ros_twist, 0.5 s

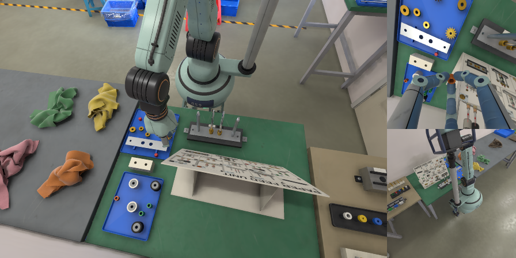R 369 -62 937, 1 -1 -100, 11 99 -1, 11, tips 0 -13 146, 12 7 146, -12 7 146. Base. Camera 611 95 1484, -47 -11 -88, -19 98 -3

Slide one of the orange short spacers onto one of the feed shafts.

twist: {linear: {x: -0.133, y: 0.182, z: 0.073}, angular: {x: 0.00, y: -0.01, z: -0.51}}
gripper: {position: 0.000}
thumb: {thumb_x: 0.000, thumb_y: 0.000, thumb_z: 0.000}
index: {index_x: 0.000, index_y: 0.000, index_z: 0.000}
middle: {middle_x: 0.000, middle_y: 0.000, middle_z: 0.000}
cmd_vel: {linear: {x: 0.000, y: 0.000}, angular: {z: 0.000}}
